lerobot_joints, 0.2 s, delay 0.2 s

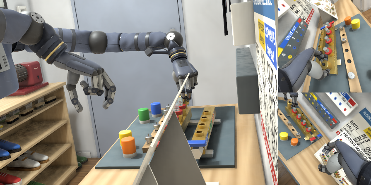R joints 117 66 -117 134 -118 61 -116, 458 -216 214, 1 0 -100, 98 20 1, 46, tips 15 16 124, 24 77 125, 6 77 125, -10 40 66, -21 39 59. L joints 74 34 -75 52 109 -67 -64, 662 222 102, 0 0 -100, -29 96 0, 27, tips 15 -26 124, 23 -69 125, 6 -68 124, -10 -43 56, -22 -42 51. Torso joints 756. Base. Camera 689 -990 399, -15 97 -21, 98 12 -14
{"right_j1.pos": 116.8, "right_j2.pos": 66.3, "right_j3.pos": -117.2, "right_j4.pos": 133.6, "right_j5.pos": -117.6, "right_j6.pos": 60.9, "right_j7.pos": -116.0, "right_grip.pos": 48, "right_thumb_x.pos": 14.6, "right_thumb_y.pos": 16.2, "right_thumb_z.pos": 124.2, "right_index_x.pos": 23.9, "right_index_y.pos": 76.8, "right_index_z.pos": 125.1, "right_middle_x.pos": 6.0, "right_middle_y.pos": 77.1, "right_middle_z.pos": 124.9, "right_ring_x.pos": -9.7, "right_ring_y.pos": 40.2, "right_ring_z.pos": 65.8, "right_little_x.pos": -21.4, "right_little_y.pos": 39.1, "right_little_z.pos": 59.5, "left_j1.pos": 73.9, "left_j2.pos": 34.2, "left_j3.pos": -75.1, "left_j4.pos": 52.0, "left_j5.pos": 108.9, "left_j6.pos": -67.5, "left_j7.pos": -64.4, "left_grip.pos": 28, "left_thumb_x.pos": 15.4, "left_thumb_y.pos": -26.4, "left_thumb_z.pos": 123.9, "left_index_x.pos": 23.2, "left_index_y.pos": -68.7, "left_index_z.pos": 124.6, "left_middle_x.pos": 5.9, "left_middle_y.pos": -67.9, "left_middle_z.pos": 124.4, "left_ring_x.pos": -10.4, "left_ring_y.pos": -42.5, "left_ring_z.pos": 55.6, "left_little_x.pos": -22.0, "left_little_y.pos": -41.7, "left_little_z.pos": 50.8, "t1.pos": 755.6, "forward.pos": 0.0, "left.pos": 0.0, "turn_left.pos": 0.0}

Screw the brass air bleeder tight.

{"right_j1.pos": 116.8, "right_j2.pos": 66.3, "right_j3.pos": -117.2, "right_j4.pos": 133.7, "right_j5.pos": -117.5, "right_j6.pos": 60.9, "right_j7.pos": -115.9, "right_grip.pos": 47, "right_thumb_x.pos": 14.2, "right_thumb_y.pos": 16.1, "right_thumb_z.pos": 124.3, "right_index_x.pos": 23.8, "right_index_y.pos": 76.4, "right_index_z.pos": 125.1, "right_middle_x.pos": 5.9, "right_middle_y.pos": 76.4, "right_middle_z.pos": 124.8, "right_ring_x.pos": -9.7, "right_ring_y.pos": 40.2, "right_ring_z.pos": 65.8, "right_little_x.pos": -21.1, "right_little_y.pos": 39.2, "right_little_z.pos": 59.0, "left_j1.pos": 73.8, "left_j2.pos": 32.5, "left_j3.pos": -73.8, "left_j4.pos": 48.9, "left_j5.pos": 109.0, "left_j6.pos": -70.6, "left_j7.pos": -68.8, "left_grip.pos": 30, "left_thumb_x.pos": 15.3, "left_thumb_y.pos": -24.8, "left_thumb_z.pos": 124.0, "left_index_x.pos": 23.5, "left_index_y.pos": -70.0, "left_index_z.pos": 124.7, "left_middle_x.pos": 5.9, "left_middle_y.pos": -69.3, "left_middle_z.pos": 124.5, "left_ring_x.pos": -10.2, "left_ring_y.pos": -42.4, "left_ring_z.pos": 55.6, "left_little_x.pos": -21.6, "left_little_y.pos": -41.6, "left_little_z.pos": 50.7, "t1.pos": 755.6, "forward.pos": 0.0, "left.pos": 0.0, "turn_left.pos": 0.0}
